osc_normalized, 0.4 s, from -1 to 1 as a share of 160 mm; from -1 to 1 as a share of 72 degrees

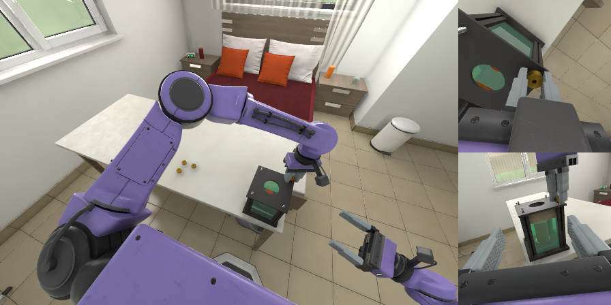R 356 -228 189, 28 96 4, 96 -28 0, 94. L 475 -66 191, -1 1 -100, 41 -91 -1, 24. Base. Camera 121 30 689, 58 25 -77, 40 -92 0

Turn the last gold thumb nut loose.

[0.000, 0.000, 0.000, 0.000, 0.000, 0.000, -1.00, 0.007, 0.002, 0.001, 0.006, -0.007, 0.620, 0.56, 0.000, 0.000, 0.000]
